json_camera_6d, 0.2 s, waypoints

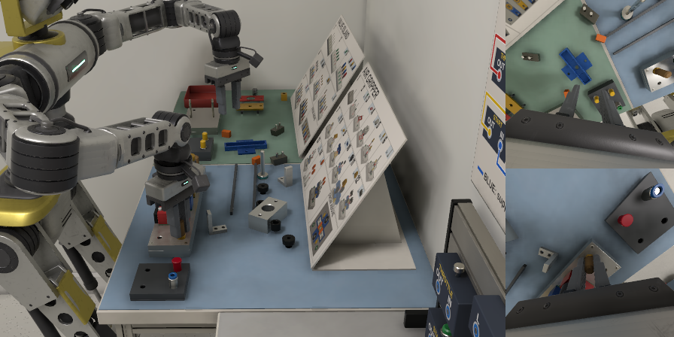R -141 115 1148, 3 89 46, -59 39 -71, 15. L -59 -156 1496, 3 88 47, -70 35 -62, 37. Base. Camera 676, -3 -89 -46
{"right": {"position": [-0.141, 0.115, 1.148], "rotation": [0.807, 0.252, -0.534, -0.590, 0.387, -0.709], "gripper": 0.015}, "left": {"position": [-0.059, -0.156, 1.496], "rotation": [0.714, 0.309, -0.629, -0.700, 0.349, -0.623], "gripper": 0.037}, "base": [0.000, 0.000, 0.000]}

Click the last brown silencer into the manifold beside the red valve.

{"right": {"position": [-0.142, 0.114, 1.147], "rotation": [0.807, 0.253, -0.533, -0.590, 0.386, -0.709], "gripper": 0.030}, "left": {"position": [-0.059, -0.156, 1.496], "rotation": [0.714, 0.308, -0.629, -0.700, 0.350, -0.623], "gripper": 0.037}, "base": [0.000, 0.000, 0.000]}
